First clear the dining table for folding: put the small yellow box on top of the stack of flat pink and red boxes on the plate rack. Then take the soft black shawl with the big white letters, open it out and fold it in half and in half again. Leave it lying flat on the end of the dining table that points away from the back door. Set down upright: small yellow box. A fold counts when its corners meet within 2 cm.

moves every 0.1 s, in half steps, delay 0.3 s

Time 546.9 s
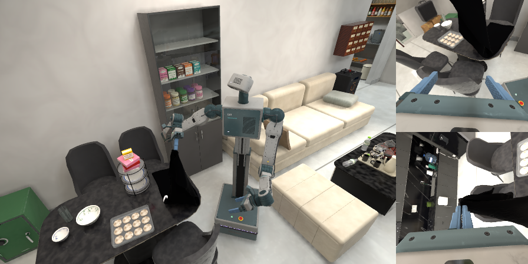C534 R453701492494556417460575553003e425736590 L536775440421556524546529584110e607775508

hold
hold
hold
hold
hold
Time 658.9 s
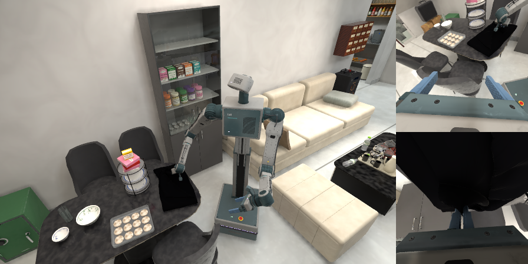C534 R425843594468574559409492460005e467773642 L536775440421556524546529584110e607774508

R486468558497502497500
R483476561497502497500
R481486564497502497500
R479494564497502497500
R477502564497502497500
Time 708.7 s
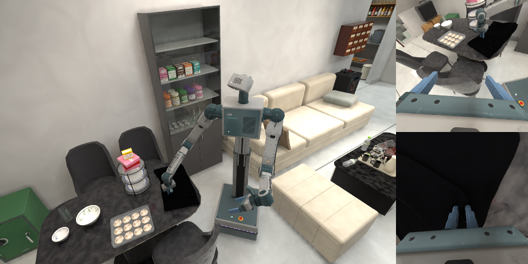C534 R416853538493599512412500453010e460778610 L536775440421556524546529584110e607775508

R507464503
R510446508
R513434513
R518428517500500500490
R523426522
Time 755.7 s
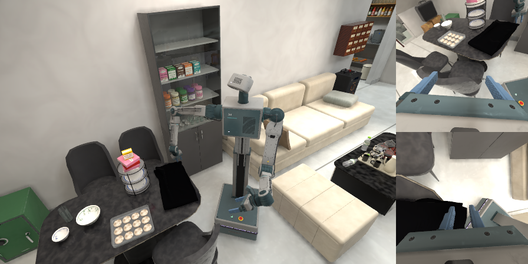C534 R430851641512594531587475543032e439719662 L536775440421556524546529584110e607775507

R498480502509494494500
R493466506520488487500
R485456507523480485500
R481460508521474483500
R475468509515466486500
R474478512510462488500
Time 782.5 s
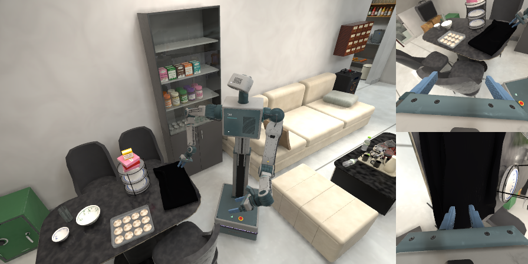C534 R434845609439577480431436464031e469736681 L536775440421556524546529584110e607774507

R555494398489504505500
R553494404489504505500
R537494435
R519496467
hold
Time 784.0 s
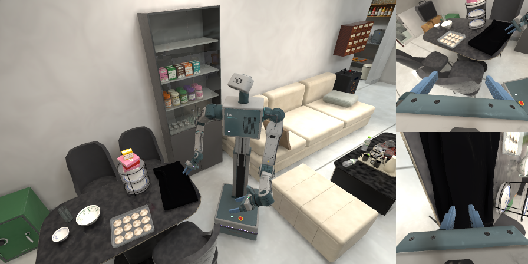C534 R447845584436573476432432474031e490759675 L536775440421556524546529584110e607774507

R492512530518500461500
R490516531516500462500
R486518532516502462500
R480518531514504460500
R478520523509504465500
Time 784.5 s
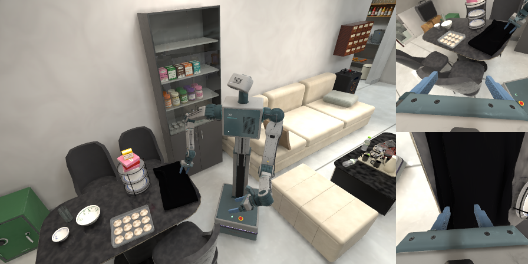C534 R443847590462591486415459467055e466746672 L536775440421556524546529584110e607774507

R485526514505502476500
R493530508503502487500
R501530504503500493500
R500522502502500498492
R498512498
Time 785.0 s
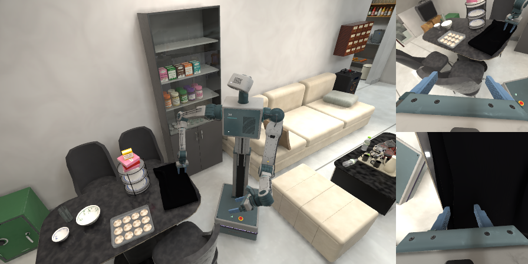C534 R439852596487599495407486466055e452738666 L536775440421556524546529584110e607775507

R493504497499500504484
R491500498497500507500
R491498498496500509490
R491496498496500511490
R493496497496500509500
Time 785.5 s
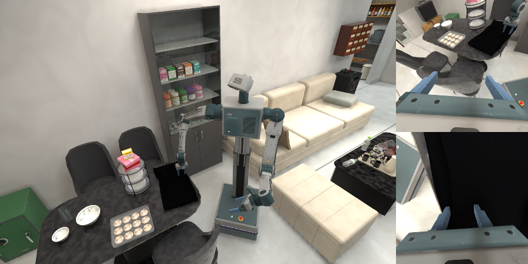C534 R438857596489599496407489465044e455743665 L536775440421556524546529584110e607775507

hold
hold
hold
R505500503502500498510
R509500504503500493518
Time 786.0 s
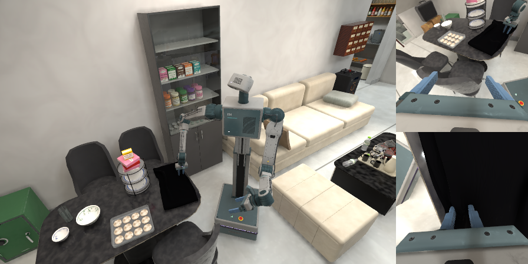C534 R436857595483598494408482466029e456744666 L536775440421556524546529584110e607775507

R511498504504500491500
R511498506504500491526
R513498505503500493500
R513498505501500494500
R511498504501500496500
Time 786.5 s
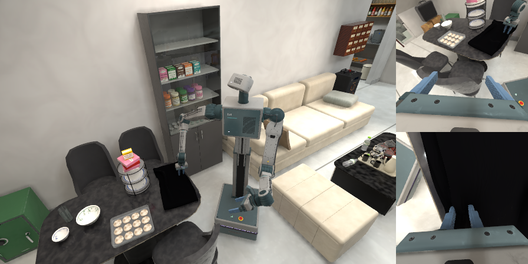C534 R437857595487599495407486466033e456743666 L536775440421556524546529584110e607774507

hold
R502494502502500498500
R502490502501500496500
R502486500503500493500
R502484500503500493500
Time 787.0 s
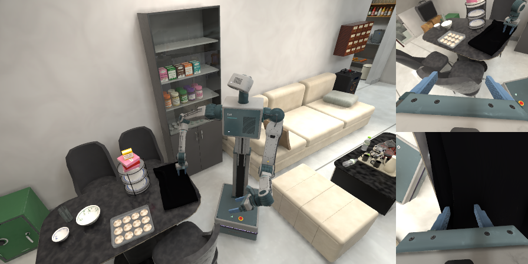C534 R439857596490599497407490465055e455743665 L536775440421556524546529584110e607775507

R502486500503500493500
hold
hold
hold
hold
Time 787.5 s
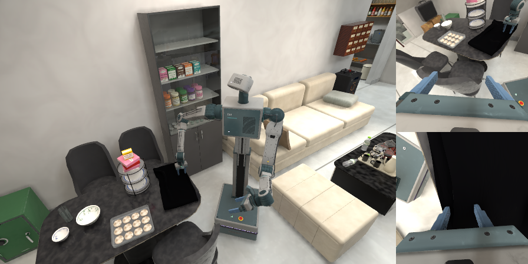C534 R439855596495600498406494465055e452740664 L536775440421556524546529584110e607775507

hold
R500498502
hold
R501498504
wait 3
R502502500
R502508500
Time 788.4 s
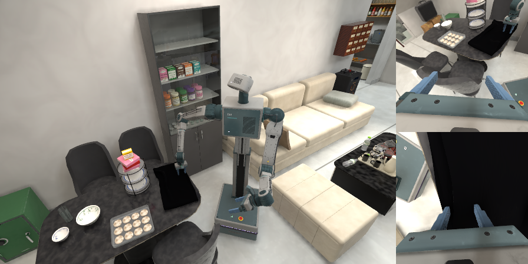C534 R439855596495600498406495465055e451740664 L536775440421556524546529584110e607775507

R502510500
R502506502
R502502502
R502500502500500502495
R500498500
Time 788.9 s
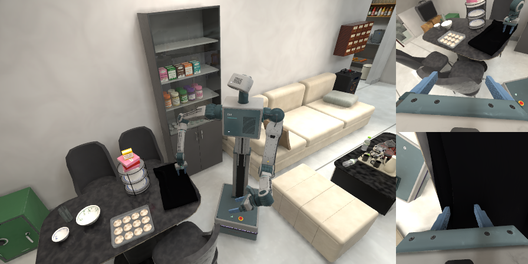C534 R439856596495600498406495465055e453742664 L536775440421556524546529584110e607775507

R498498498498500502490
R496498499
R494498499498500502490
R494498499
R496498499498500502495
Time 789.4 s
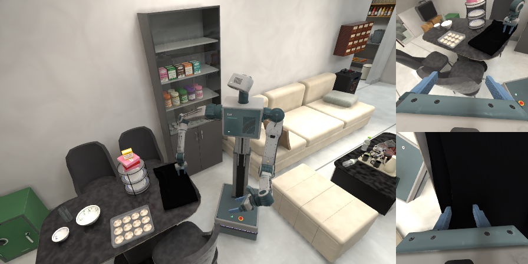C534 R438857596494600498406494465045e454743664 L536775440421556524546529584110e607775507

R496498499498500502500
R496498499499500504500
hold
hold
hold
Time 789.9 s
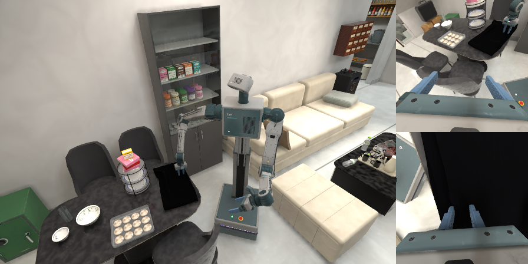C534 R437857595493600497407492465034e453742664 L536775440421556524546529584110e607775507

R500498500498500502496
R498498498498500502490
R496498499498500502500
R494498499498500502490
R494498499499500504495
R496498499499500504490
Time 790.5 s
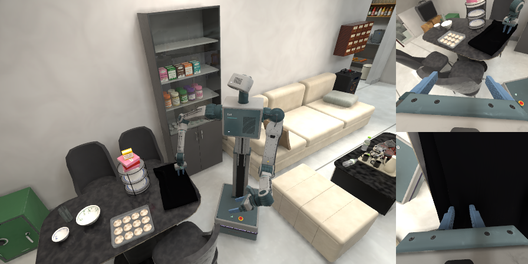C534 R436857595491600497407490465034e454743664 L536775440421556524546529584110e607775507

R496498499
R496498499500500500495
R493498497
hold
R496500499
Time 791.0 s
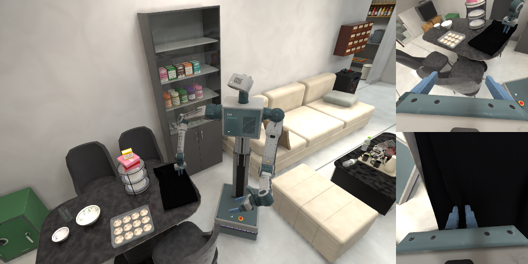C534 R435857594488599496407488466015e454743664 L536775440421556524546529584110e607775507

hold
hold
R500500502500500502494
R500500502500500502494
R500500500500500500494
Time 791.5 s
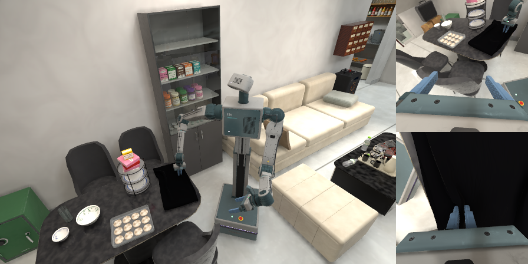C534 R433857594489599496407488466012e453743663 L536775440421556524546529584110e607775507

hold
hold
hold
hold
hold
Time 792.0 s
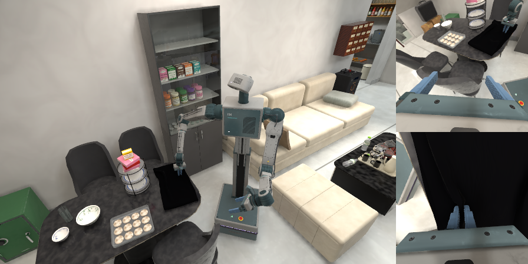C534 R433857594489599496407488465008e453743663 L536775440421556524546529584110e607775507

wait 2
R502492502
R502482502
R502472502
R505468503
R507464503
R509462504
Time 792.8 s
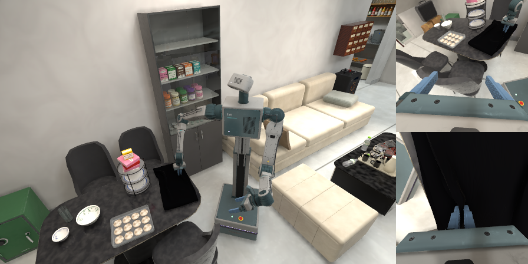C534 R433855594489599496407488465008e452741663 L536775440421556524546529584110e607775507

R511464506
R513468505
R518472506
R518476506
R515484505
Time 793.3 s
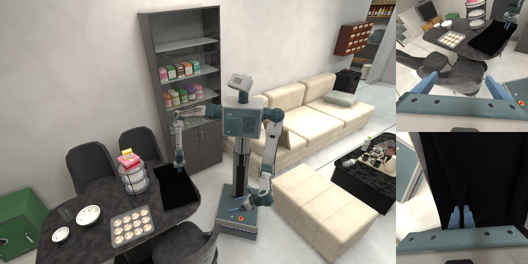C534 R434848594489599496407488465008e444731662 L536775440421556524546529584110e607775507

hold
hold
hold
hold
R507502505
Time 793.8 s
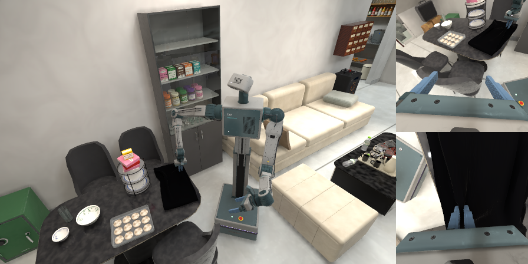C534 R437845595489599496407488465008e441725660 L536775440421556524546529584110e607775507

R511508506
R514516507
R514522507
R512526508
R509528504
R507526505
R507526503
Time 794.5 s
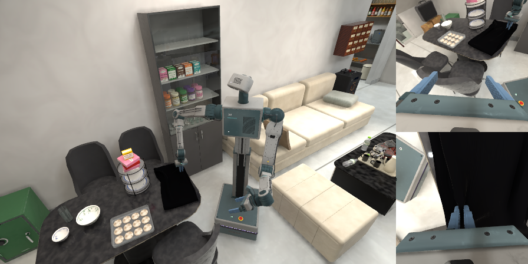C534 R438847596489599496407488465008e445730663 L536775440421556524546529584110e607775507

R505522503
R506520501500500500507
R507512503504500489500
R509508504507502478515
R509502504508500480500
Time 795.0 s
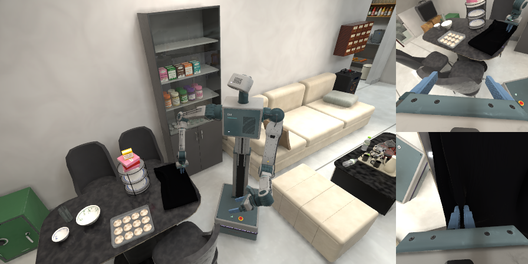C534 R440854597489599496407488465008e453739666 L536775440421556524546529584110e607775507

R511500506505500487524
R515500505501500496500
R516498507500500498534
R518498506
R516498507500500500522
